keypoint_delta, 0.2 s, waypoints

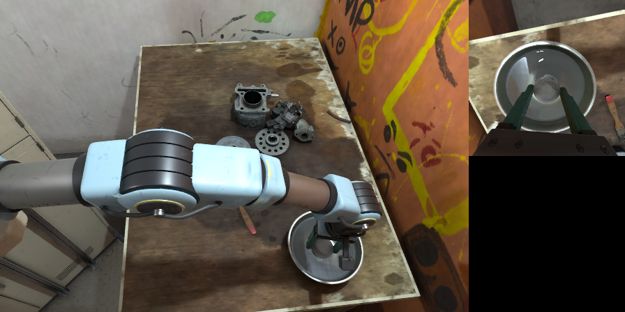R 236 772 248, 0 100 0, -99 0 16, 54. Camera 822, 2 83 55, 100 -3 0

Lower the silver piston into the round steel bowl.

R500509501490500502511500498
